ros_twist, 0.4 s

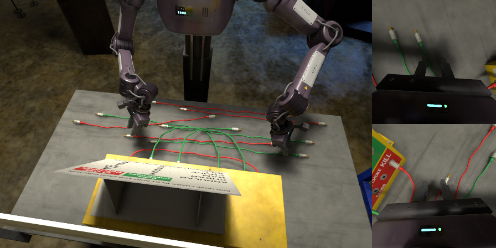R 461 -219 117, 30 -40 -86, -80 -60 0, 31. L 442 445 79, 22 45 -86, 91 -42 1, 31. Base. Camera 936 102 956, -54 -9 -84, -15 99 -1

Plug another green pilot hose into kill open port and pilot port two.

right_twist: {linear: {x: -0.025, y: -0.153, z: -0.092}, angular: {x: 0.04, y: 0.04, z: -0.48}}
right_gripper: {position: 0.031}
left_twist: {linear: {x: -0.041, y: 0.117, z: -0.014}, angular: {x: -0.05, y: 0.01, z: 0.60}}
left_gripper: {position: 0.031}
cmd_vel: {linear: {x: 0.000, y: 0.000}, angular: {z: 0.000}}
